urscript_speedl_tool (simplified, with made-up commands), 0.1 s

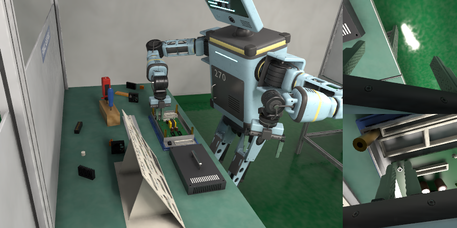R -22 766 1416, 1 100 0, 96 -1 27, 16. L 380 622 919, 0 100 -1, 97 0 -24, 110. Base. Camera 806, 3 46 89, 100 -6 0

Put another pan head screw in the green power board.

right: speedl(in_tool([-0.015, -0.041, -0.068, 0.00, 0.00, 0.00]), a=5)
right: rq_move(218)
left: speedl(in_tool([0.000, 0.000, 0.000, 0.00, 0.00, 0.00]), a=5)
left: rq_move(0)
set_base([0.000, 0.000, 0.00])
